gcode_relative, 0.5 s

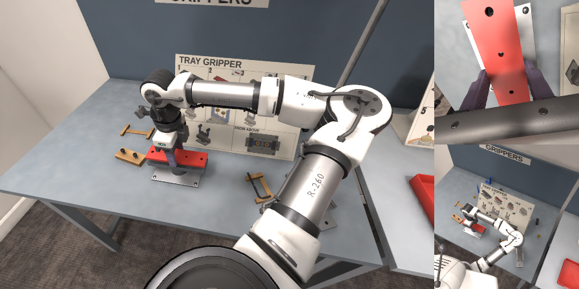R 629 90 76, 1 0 -100, 97 -26 1, 49. Base. Camera 249 -5 527, 67 -5 -74, -7 -100 0

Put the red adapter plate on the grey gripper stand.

G91 G1 X0.1 Y-0.2 Z-7.3 A0.0 B0.0 C0.0 S43.9
